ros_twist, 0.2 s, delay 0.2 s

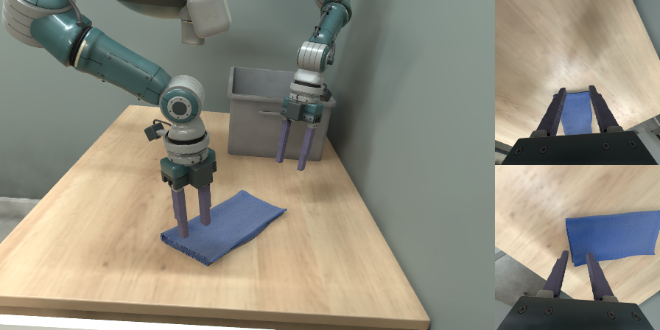R 330 -169 64, -1 15 -99, 4 99 15, 36. L 302 128 98, 2 -14 -99, 99 12 0, 45. Camera 776 -546 447, -61 68 -41, 71 69 9

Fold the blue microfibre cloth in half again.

right_twist: {linear: {x: -0.003, y: 0.001, z: -0.002}, angular: {x: 0.00, y: -0.01, z: 0.04}}
right_gripper: {position: 0.036}
left_twist: {linear: {x: 0.000, y: 0.004, z: 0.002}, angular: {x: 0.00, y: 0.00, z: 0.00}}
left_gripper: {position: 0.045}
